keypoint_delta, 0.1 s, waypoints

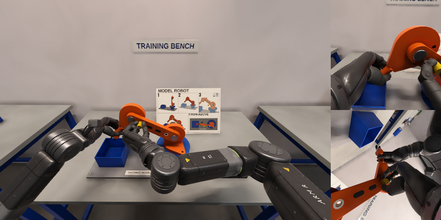R -99 306 363, 1 -6 100, -98 17 2, 10, tips 11 33 124, 25 60 125, 2 57 123, -10 43 55, -22 42 51. L -200 372 407, 56 73 40, 32 26 -91, 14, tips 16 -34 124, 22 -61 125, 5 -66 124, -13 -72 121, -29 -65 109. Base. Head 0 29. Camera 1368, 0 54 84, 100 0 0

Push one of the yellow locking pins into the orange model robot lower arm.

R502501501503499500494500499t501500499i501501500m499502500r500500500l501499501 L499499500498496512506503487t508468485i498518493m500508497r500506499l502501499 B499500500 E503501
